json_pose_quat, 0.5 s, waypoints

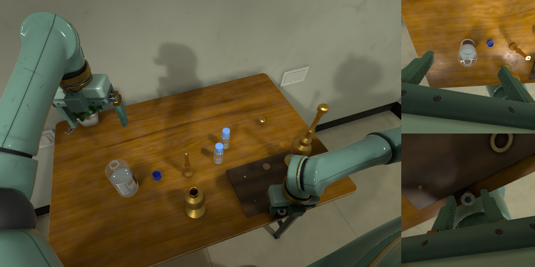R 303 -104 24, 0 0 -100, -33 -94 0, 42. L 601 275 262, 0 0 -100, -36 -93 0, 110. Camera 169 181 678, 57 -22 -79, -38 -92 -2
{"right": {"position": [0.303, -0.104, 0.024], "rotation": [0.001, -0.986, 0.166, -0.001], "gripper": 0.042}, "left": {"position": [0.601, 0.275, 0.262], "rotation": [0.000, 0.983, -0.185, -0.002], "gripper": 0.110}}

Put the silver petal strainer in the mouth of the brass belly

{"right": {"gripper": 0.020}}
